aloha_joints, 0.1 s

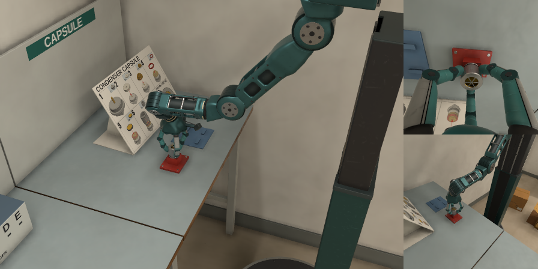R joints -6 31 56 -35 -105 -65, 516 -13 67, 1 1 -100, 38 92 1, 35, tips 0 -24 151, 23 13 152, -23 13 153. Torso joints 836. Base. Camera -87 1129 1056, 32 -75 -58, -92 -40 0
[-0.109, 0.544, 0.971, -0.619, -1.834, -1.137, 0.24, 0.000, -0.024, 0.151, 0.023, 0.013, 0.152, -0.023, 0.013, 0.153, 0.836, 0.000, 0.000, 0.000]

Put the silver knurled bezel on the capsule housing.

[-0.062, 0.692, 0.680, -0.406, -1.945, -0.647, 0.14, 0.000, -0.013, 0.147, 0.006, 0.003, 0.145, -0.006, 0.003, 0.145, 0.836, 0.000, 0.000, 0.000]
